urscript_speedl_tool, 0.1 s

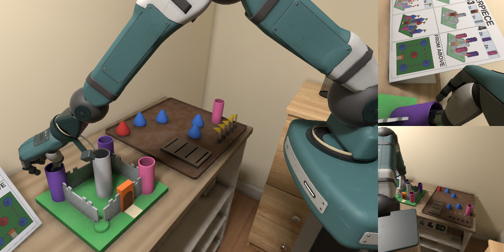R -316 447 488, -14 95 29, -95 -4 -32, 10, tips 16 29 124, 15 65 126, 6 43 74. Base. Camera 557, 4 51 86, 100 -9 0

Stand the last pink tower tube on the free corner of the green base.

speedl(in_tool([-0.072, -0.069, -0.116, 0.16, 0.05, 0.15]), a=5)
rq_move(227)
set_thumb([0.000, 0.000, 0.000])
set_index([0.000, 0.000, 0.000])
set_middle([0.000, 0.000, 0.000])
set_base([0.000, 0.000, 0.00])
